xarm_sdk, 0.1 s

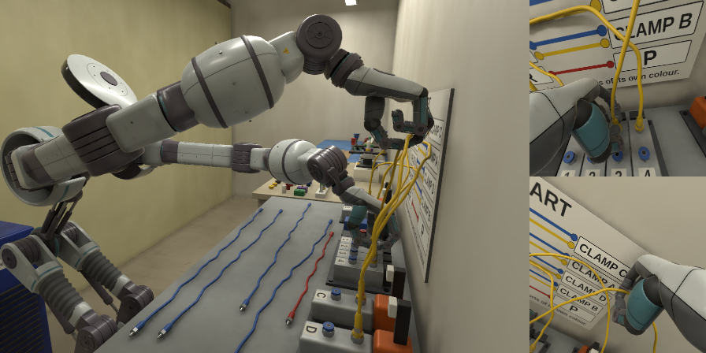R 1085 -234 351, 26 1 -97, 97 0 26, 0, tips 23 50 134, 28 65 136, 9 56 79. L 1053 -74 71, 10 -34 -94, -97 -26 -1, 0, tips 22 -44 132, 33 -68 135, 9 -56 79. Base. Camera 1027 -892 433, -30 93 -22, 95 32 1
right.set_servo_cartesian([1084.6, -234.5, 350.6, 164.9, -0.5, 89.9])
right.set_gripper_position(0)
right.move_thumb(23.1, 50.4, 133.8)
right.move_index(27.7, 64.7, 135.7)
right.move_middle(8.8, 56.1, 78.8)
left.set_servo_cartesian([1053.0, -74.1, 71.3, -179.5, -20.4, -75.0])
left.set_gripper_position(0)
left.move_thumb(22.4, -43.9, 131.6)
left.move_index(32.9, -68.5, 134.9)
left.move_middle(9.0, -55.6, 78.7)
base.move(0.0, 0.0, 0.0)

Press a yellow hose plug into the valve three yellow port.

right.set_servo_cartesian([1087.1, -234.3, 348.2, 165.1, -0.5, 89.9])
right.move_thumb(24.4, 57.3, 130.0)
right.move_index(28.7, 57.6, 131.9)
right.move_middle(8.8, 55.8, 79.6)
left.set_servo_cartesian([1055.7, -73.4, 68.9, -179.8, -20.4, -74.7])
left.set_gripper_position(3)
left.move_thumb(26.0, -57.3, 126.5)
left.move_index(30.3, -56.3, 127.7)
left.move_middle(9.0, -55.7, 78.6)
base.move(0.1, 0.0, 0.0)
